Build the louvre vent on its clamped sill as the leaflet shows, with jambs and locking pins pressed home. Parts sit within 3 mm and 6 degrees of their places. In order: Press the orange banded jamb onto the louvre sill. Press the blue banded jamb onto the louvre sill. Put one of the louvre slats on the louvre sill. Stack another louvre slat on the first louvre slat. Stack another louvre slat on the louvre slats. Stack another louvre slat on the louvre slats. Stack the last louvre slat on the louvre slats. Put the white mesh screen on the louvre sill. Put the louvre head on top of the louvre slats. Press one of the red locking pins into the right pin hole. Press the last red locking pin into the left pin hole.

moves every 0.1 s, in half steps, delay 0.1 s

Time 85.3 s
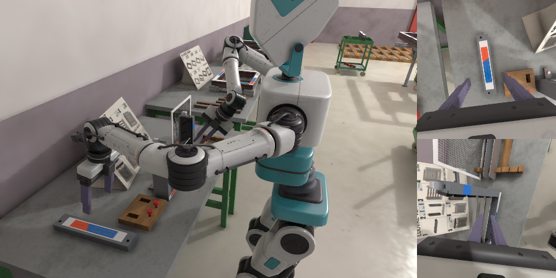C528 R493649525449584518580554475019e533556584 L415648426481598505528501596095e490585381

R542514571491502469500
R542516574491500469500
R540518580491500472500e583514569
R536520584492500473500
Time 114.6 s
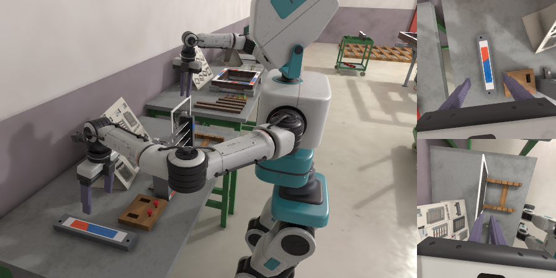C528 R472616586492600504595509470019e549557598 L415648426481598505527501596095e490586381

R480524567497500492500
R485542550500500494500
R491550530
R495550514501500499500
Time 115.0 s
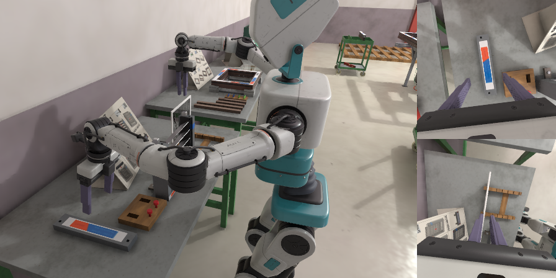C528 R468623599499600502595502470019e543562597 L415648426481598505527501596095e490586381

R499544504
R499538499
R499528499
R500520500
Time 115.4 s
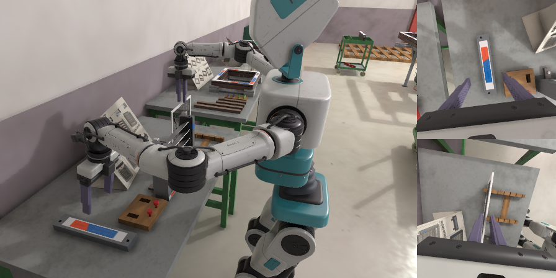C528 R468632600499600502595501470019e543566598 L415648426481598505527501596095e490586381

R500512500
hold
hold
hold
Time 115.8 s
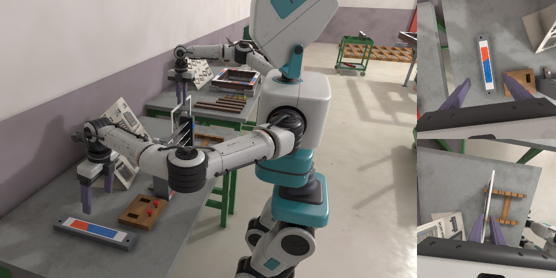C528 R468634600499600502595501470019e543566598 L415648426481598505528501596095e490586381

R497498500
R496498501500500500481
R496500501
hold
hold
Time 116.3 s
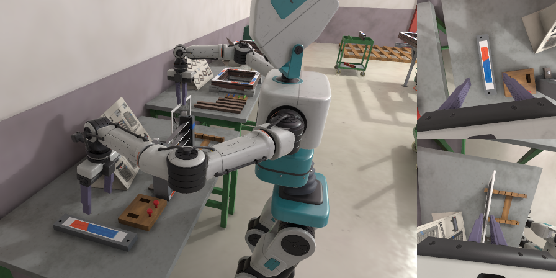C528 R467634600499600502595501470011e542567597 L415648426481598505528501596095e490586381

hold
hold
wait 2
R500492500
R500484500
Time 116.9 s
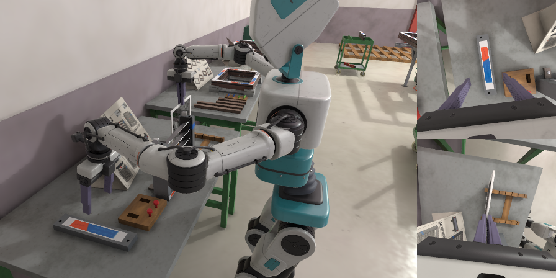C528 R467633600499600502595501470004e542566597 L415648426481598505528501596095e490586381

R499474499
R499468499e500480492
R499460499
R500452500
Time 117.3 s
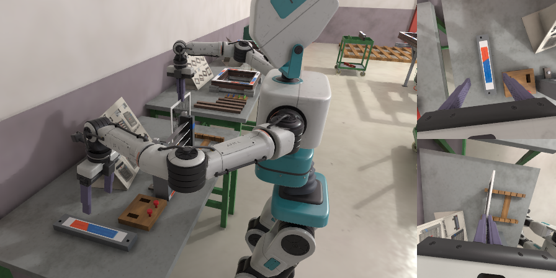C528 R467627600499600502595501470004e542563596 L415648426481598505527501596095e490586381

R504444496
R510438496
R522434491
R534432488
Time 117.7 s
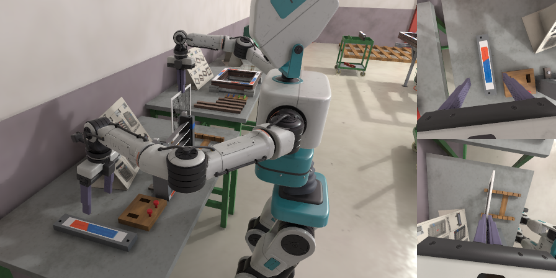C528 R469614599499600502595501470004e543558595 L415648426481598505527501596095e490586381

R539432485
R542434482
R543434481
R543432481
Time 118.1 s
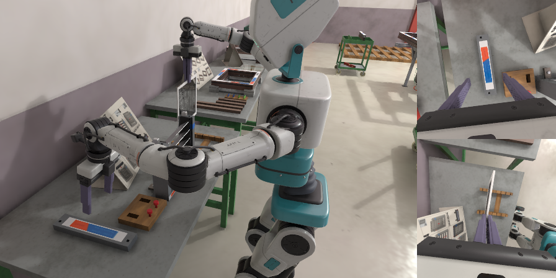C528 R478599595499600502595502470004e551551597 L415648426481598505528501596095e490586381

R542432479
R542436479e531468497
R542436477
R542436471e529460487
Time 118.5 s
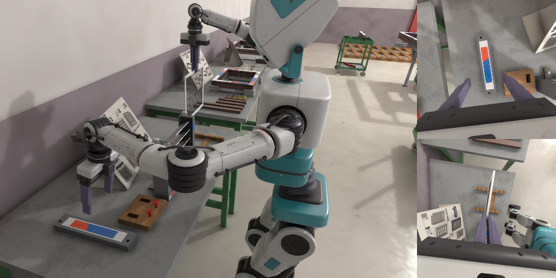C528 R487585591499600502595502470004e557545597 L415648426481598505528501596095e490586381

R539438465500500500500
R537438461e525460480
R533442454e521458473
R523446447
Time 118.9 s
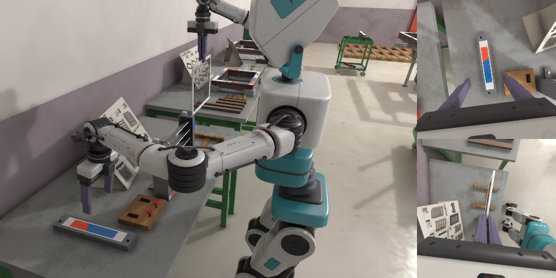C528 R496571582499600502595502470004e563536592 L415648426481598505528501596095e490586381

R506464436
R490480427
R477494423
R470498424e470482460
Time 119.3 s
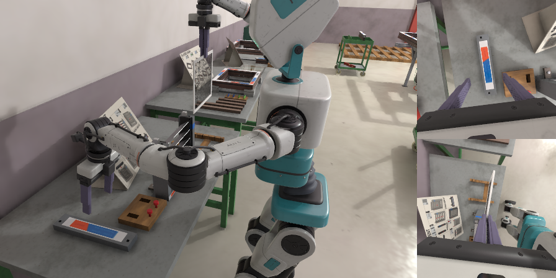C528 R495566569499600503595502470004e562532588 L415648426481598505527501596095e490586381

R470502424
R472500423
R474500423
R474500423
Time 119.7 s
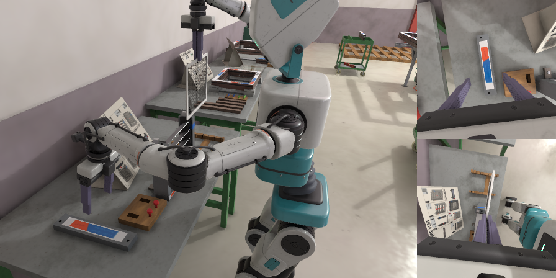C528 R489566550499600502595501470004e553529576 L415648426481598505527501596095e490586381

R472502423
R470502419e466494440
R470502419
R472502423
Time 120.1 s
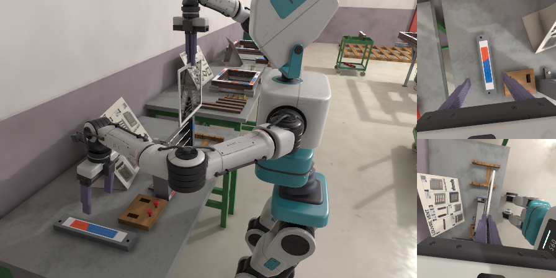C528 R482567532499600502595501470004e545528563 L415648426481598505527501596095e490586381

R475504431
R478504440
R479504447
R481504454
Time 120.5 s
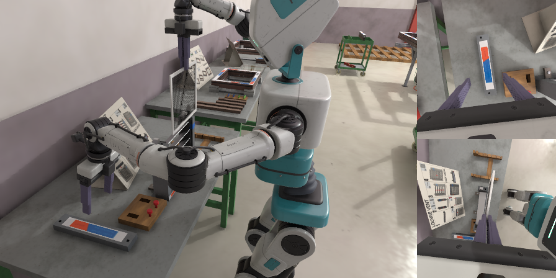C528 R477568519499600502595501470004e538530552 L415648426481598505527501596095e490586381

R484504462
R487502471
R490502479
R494502483
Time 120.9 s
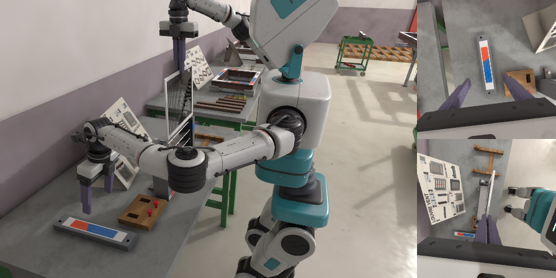C528 R474568512499600502595502470004e535532544 L415648426481598505527501596095e490586381

hold
hold
hold
hold
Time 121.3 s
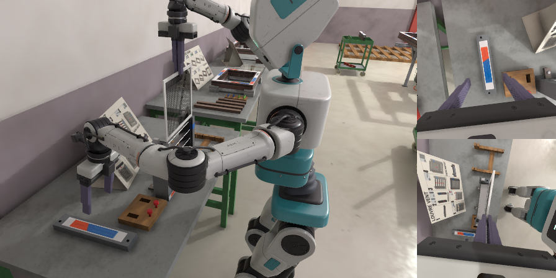C528 R474569511499600502595502470004e535532543 L415648426481598505528501596095e490586381

hold
R500500500
R501502501
R503506503
R500508503
R500508500
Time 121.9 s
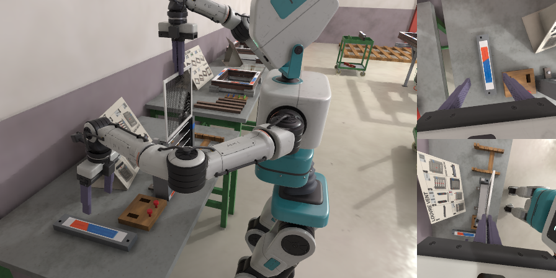C528 R474570511499600502595502470004e535532545 L415648426481598505528501596095e490586381

R500506500
R500506500
R501508501
R501508501
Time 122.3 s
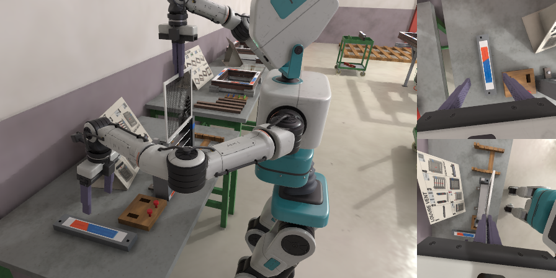C528 R474571511499600502595502470004e535532546 L415648426481598505527501596095e490586381

R500506500
R501506499e504494501
R501508499
R500506500
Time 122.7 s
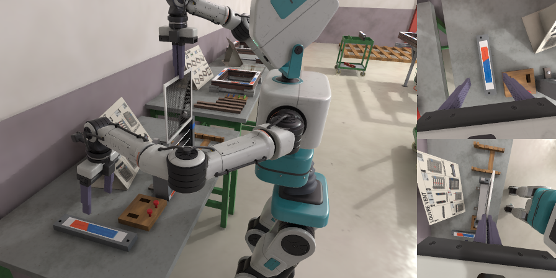C528 R474573511499600502595502470004e536531547 L415648426481598505528501596095e490586381

R499504501
hold
hold
hold
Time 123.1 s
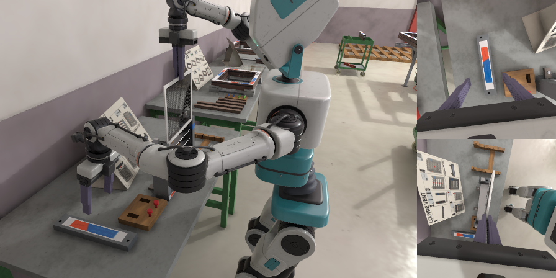C528 R474574511499600502595502470004e536531548 L415648426481598505527501596095e490586381

R500502500
R500508500
R501512501
R501512501
R500510500
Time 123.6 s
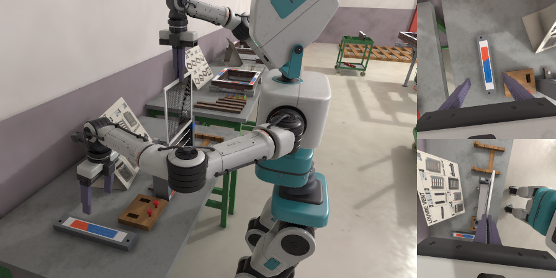C528 R474576511499600502595502470004e536531549 L415648426481598505528501596095e490586381

R501510499
R501510499
R500510500
R499510501
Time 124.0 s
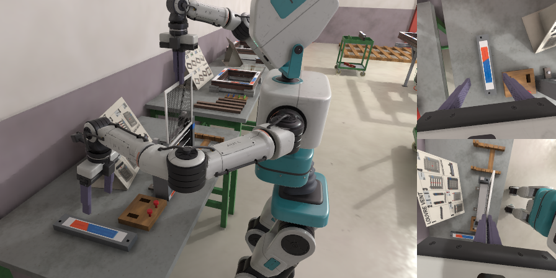C528 R474579511499600502595502470004e536532550 L415648426481598505528501596095e490586381

R499510501
R500510500
R500510500
R500510500
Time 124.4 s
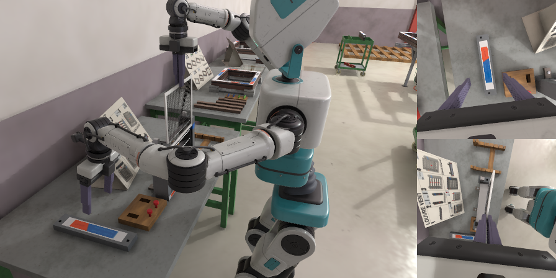C528 R474581511499600502595502470004e536532552 L415648426481598505528501596095e490586381

R500510500
R501510499
R501510499
R500510500
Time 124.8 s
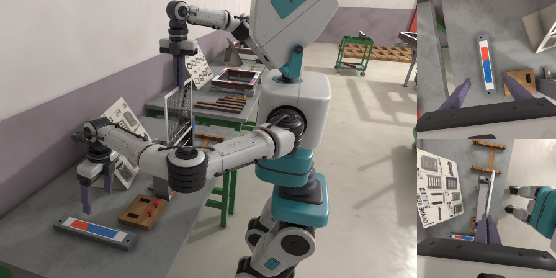C528 R474583511499600502595502470004e535532553 L415648426481598505528501596095e490586381

R500510500
R500512500
R500512500
R501510501
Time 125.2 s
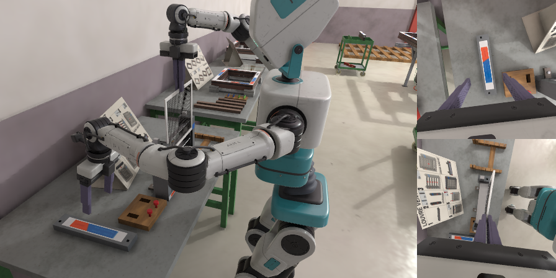C528 R474586511499600502595502470004e535533554 L415648426481598505528501596095e490586381

R500510500
R500510500
R500512500
R501510501
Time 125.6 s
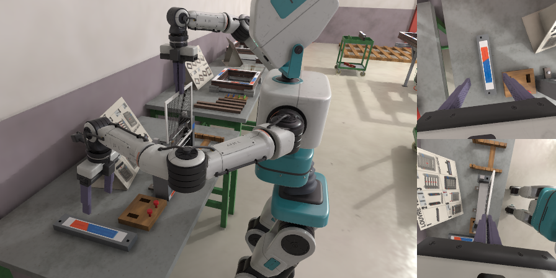C528 R474589511499600502595502470004e535534555 L415648426481598505528501596095e490586381

R503510500
R500510500
R500512500
R500512500
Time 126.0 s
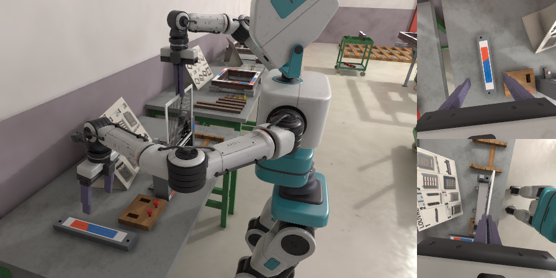C528 R474591511499600502595502470004e535534556 L415648426481598505528501596095e490586381

R500510500
R500510500
R500510500
R500510500
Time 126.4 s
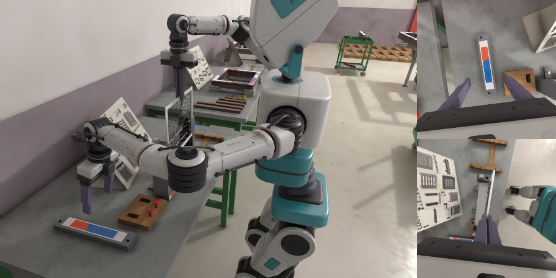C528 R474594511499600502595502470004e534535557 L415648426481598505528501596095e490586381

R500510500e501498499
R500510500
R500510500
R500512500
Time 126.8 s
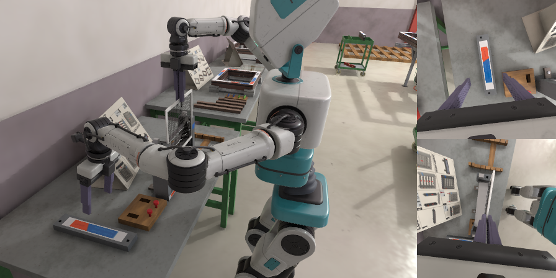C528 R474596511499600502595502470004e534535557 L415648426481598505527501596095e490586381

R500510500
R500510500
R500510500
R500510500
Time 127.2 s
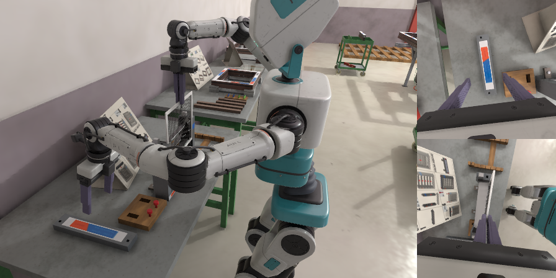C528 R474599511499600502595502470004e534535558 L415648426481598505528501596095e490586381

R500510500
R500510500
R500510500
R500512500
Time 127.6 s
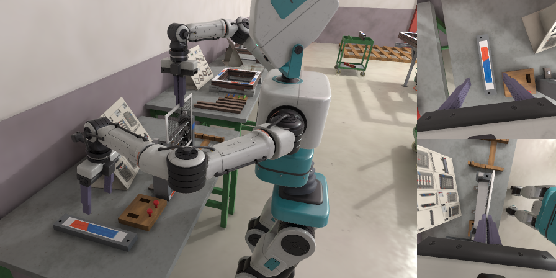C528 R474601511499600502595502470004e534536558 L415648426481598505528501596095e490586381

R500512500
R500510500
R500510500
R500510500
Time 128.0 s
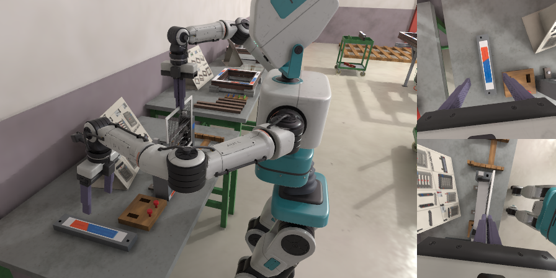C528 R474603511499600502595502470004e533537559 L415648426481598505528501596095e490586381

R500510500
R500510500
R500510500
R500510500
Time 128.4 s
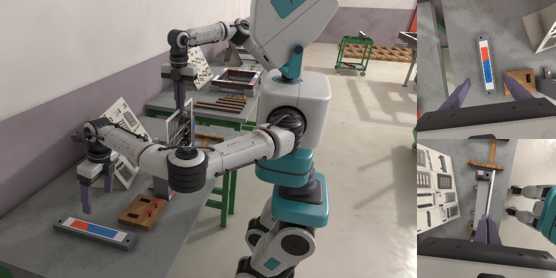C528 R474606511499600502595502470004e533537559 L415648426481598505528501596095e490586381

R500510500
R500510500
R500512500
R500512500
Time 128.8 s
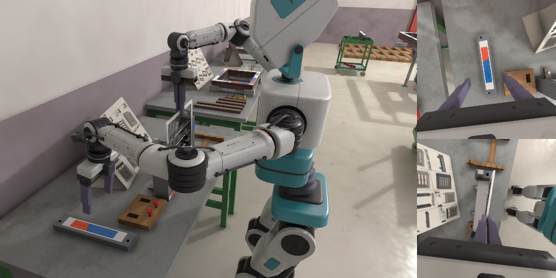C528 R474608511499600502595502470004e532538559 L415648426481598505528501596095e490586381

R500510500
R500510500
R500510500
R500510500
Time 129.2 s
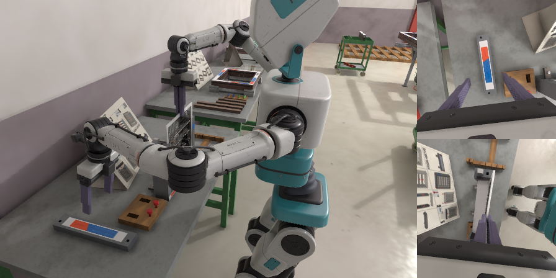C528 R474611511499600502595502470004e532539560 L415648426481598505528501596095e490586381

R500510500
R500510500
R501510499
R501510499e500498497
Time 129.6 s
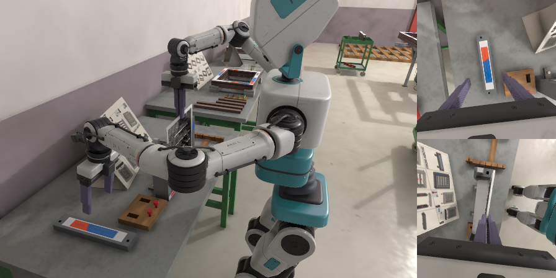C528 R474614511499600502595502470004e531540560 L415648426481598505528501596095e490586381

R501512499
R501512499
R500512500
R501510501
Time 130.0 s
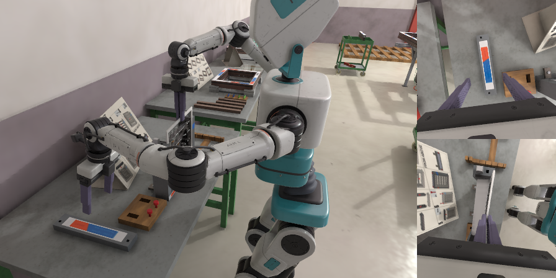C528 R474616511499600502595502470004e531540560 L415648426481598505528501596095e490586381

R501510501
R500510500
R500510500
R500510500
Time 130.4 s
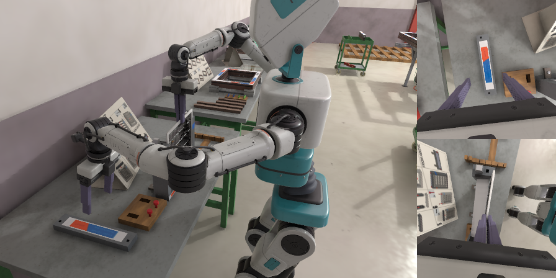C528 R474618511499600502595502470004e531541561 L415648426481598505528501596095e490586381

R500510500
R500512500
R500512500
R500510500
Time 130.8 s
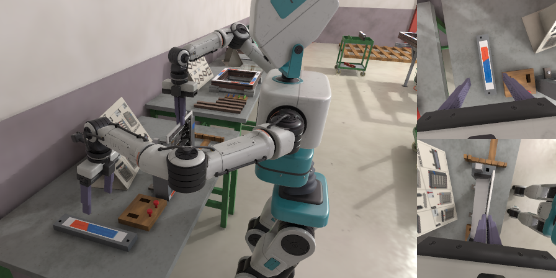C528 R474621511499600502595502470004e530542561 L415648426481598505528501596095e490586381

R500510500
R500512500
R500512500
R500510500
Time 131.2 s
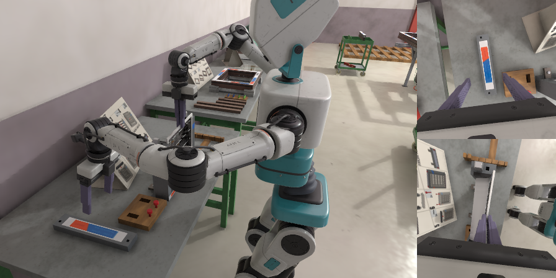C528 R474624511499600502595502470004e529543561 L415648426481598505528501596095e490586381

R500510500
R500512500
R500512500
R500510500
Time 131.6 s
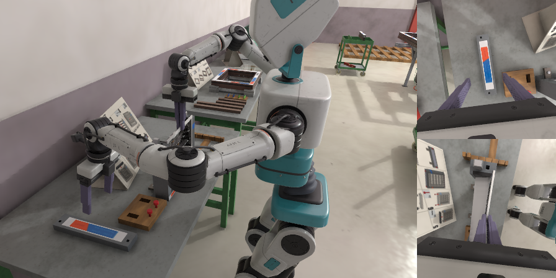C528 R474627511499600502595502470004e529544561 L415648426481598505528501596095e490586381

R500508500
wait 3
R500500500500500500516
hold
hold
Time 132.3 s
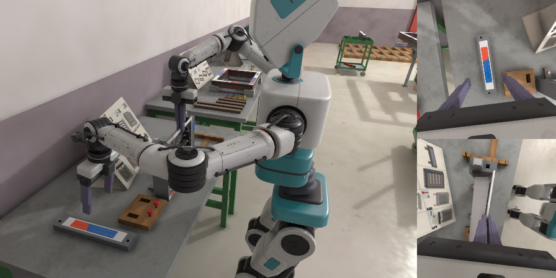C528 R474628511499600502595502470004e528544561 L415648426481598505528501596095e490586381

hold
hold
hold
hold
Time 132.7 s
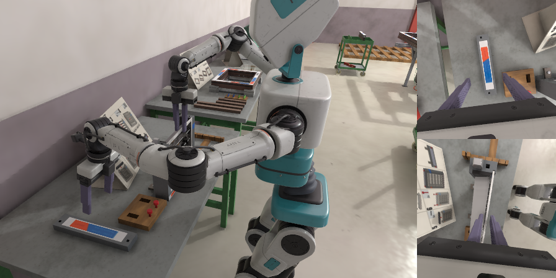C528 R474628511499600502595502470020e528544561 L415648426481598505528501596095e490586381

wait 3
R500494500
R501482499
R500468500
R503454503e514480497
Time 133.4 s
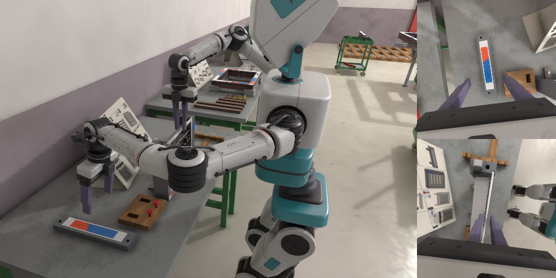C528 R474624511499600502595502470020e529543561 L415648426481598505528501596095e490586381

R507450515496500501500
R516454538492500503500
R524466559489500503500
R525482572486500503500
